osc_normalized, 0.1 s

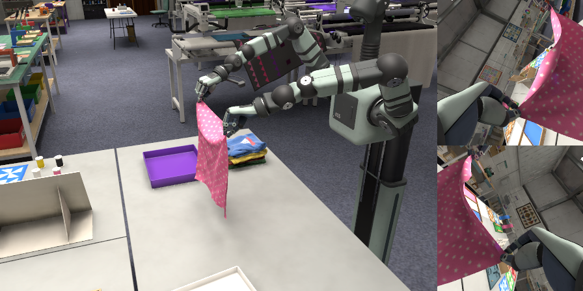R 669 -147 433, 50 0 -87, 75 50 43, 0, tips 13 35 104, 14 43 105, 5 38 52, -8 36 46. L 668 174 430, 50 0 -87, -77 47 -44, 0, tips 13 -33 104, 15 -44 104, 6 -38 53, -8 -36 47. Base. Camera 989 1164 893, -26 -86 -44, -95 30 -3

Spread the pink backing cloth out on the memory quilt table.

[0.000, 0.000, 0.000, 0.000, 0.000, 0.000, 1.00, 0.000, 0.000, 0.000, 0.000, 0.000, 0.000, 0.000, 0.000, 0.000, 0.000, 0.000, 0.000, 0.000, 0.000, 0.000, 0.000, 0.000, 0.000, 1.00, 0.000, 0.000, 0.000, 0.000, 0.000, 0.000, 0.000, 0.000, 0.000, 0.000, 0.000, 0.000, 0.000, 0.000, 0.000]
